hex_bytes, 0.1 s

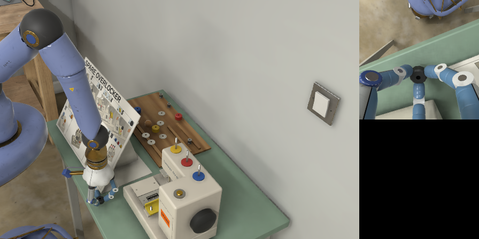R -208 999 890, -2 100 1, 37 0 93, 20, tips 0 -19 146, 15 9 146, -16 9 146. Base. Camera 1037, 2 61 79, 100 -4 0

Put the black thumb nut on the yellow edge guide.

7FF7F87B5800800800F62800800800800800800800800800800800800
